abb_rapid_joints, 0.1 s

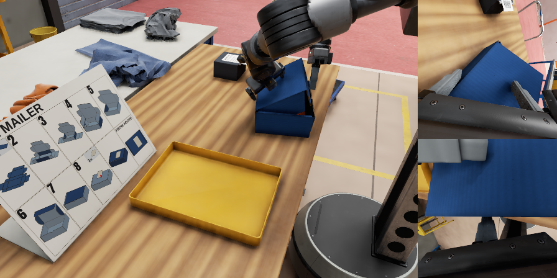R joints 75 5 -108 113 -51 -23 -6, 326 66 123, -7 42 -91, 21 -88 -42, 0. L joints 73 39 -113 101 -19 6 -72, 472 102 110, 2 -72 -69, -60 -56 57, 110. Torso joints 875. Base. Camera 257 1105 635, 32 -73 -60, -92 -40 0
T_ROB_R: MoveAbsJ [74.9,5.4,-108.0,113.3,-50.9,-23.0,-5.7], vmax, fine, tool0;
T_ROB_R: g_MoveTo 0.0;
T_ROB_L: MoveAbsJ [72.9,39.3,-113.2,100.5,-19.2,6.5,-72.1], vmax, fine, tool0;
T_ROB_L: g_MoveTo 110.0;
Set_torso [874.8];
Set_base [0.0,0.0,0.0];

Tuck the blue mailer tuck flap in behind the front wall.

T_ROB_R: MoveAbsJ [74.9,5.6,-109.4,113.5,-48.9,-26.7,-7.8], vmax, fine, tool0;
T_ROB_L: MoveAbsJ [72.7,38.6,-113.7,100.3,-19.7,5.6,-72.5], vmax, fine, tool0;
Set_base [-0.1,0.0,0.0];
